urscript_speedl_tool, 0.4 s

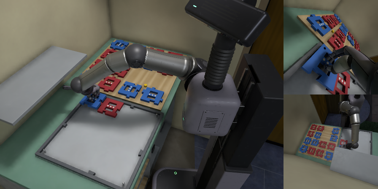R -247 793 811, -5 100 3, 41 -1 91, 12, tips 12 26 104, 20 50 105, 5 50 105, -8 36 47. Base. Camera 1655, 0 69 73, 100 0 0

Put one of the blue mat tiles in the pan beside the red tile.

speedl(in_tool([-0.001, 0.002, 0.008, 0.00, 0.00, 0.00]), a=5)
rq_move(254)
set_thumb([0.000, 0.000, 0.000])
set_index([0.000, 0.000, 0.000])
set_middle([0.000, 0.000, 0.000])
set_ring([0.000, 0.000, 0.000])
set_base([0.000, 0.000, 0.000])
